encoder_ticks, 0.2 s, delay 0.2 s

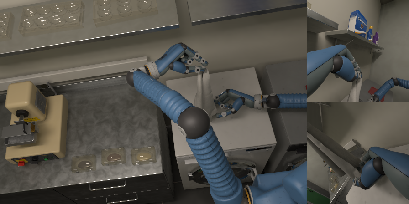R joints 76 22 78 90 26 -7 -50, 612 246 175, -41 87 -26, 91 42 0, 17, tips 27 45 197, 28 105 200, 11 70 120, -18 65 107. L joints 155 13 -30 87 -100 97 105, 628 322 626, -11 -82 -56, -75 44 -50, 0, tips 25 -61 199, 31 -85 201, 11 -72 101, -19 -69 90. Torso joints 322. Camera -227 442 1847, 50 8 -86, -9 -99 -14
2908,2299,2941,3070,2338,1963,1474,17,27,45,197,28,105,200,11,70,120,-18,65,107,3807,2192,1705,3038,910,3153,3240,0,25,-61,199,31,-85,201,11,-72,101,-19,-69,90,322

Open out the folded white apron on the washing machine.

2908,2300,2941,3070,2338,1963,1474,17,27,45,197,28,106,200,11,70,120,-18,65,107,3807,2192,1705,3038,910,3153,3240,0,27,-72,196,32,-75,198,11,-71,101,-18,-68,90,322
